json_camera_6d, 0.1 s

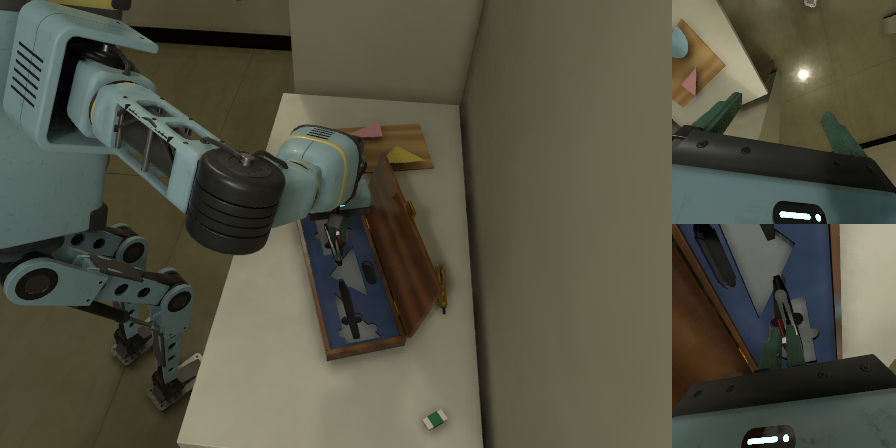R 3 20 1010, 0 66 76, -99 12 -11, 8. L -243 -509 1101, 0 66 75, -72 -52 45, 110. Base. Camera 803, 0 -66 -76
{"right": {"position": [0.003, 0.020, 1.010], "rotation": [0.167, 0.745, -0.645, -0.986, 0.123, -0.113], "gripper": 0.008}, "left": {"position": [-0.243, -0.509, 1.101], "rotation": [-0.691, 0.545, -0.476, -0.723, -0.523, 0.452], "gripper": 0.110}, "base": [0.000, 0.000, 0.000]}

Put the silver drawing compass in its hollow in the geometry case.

{"right": {"position": [0.004, 0.019, 1.009], "rotation": [0.167, 0.745, -0.645, -0.986, 0.122, -0.114], "gripper": 0.009}, "left": {"position": [-0.243, -0.509, 1.101], "rotation": [-0.691, 0.544, -0.476, -0.723, -0.523, 0.451], "gripper": 0.110}, "base": [0.000, 0.000, 0.000]}
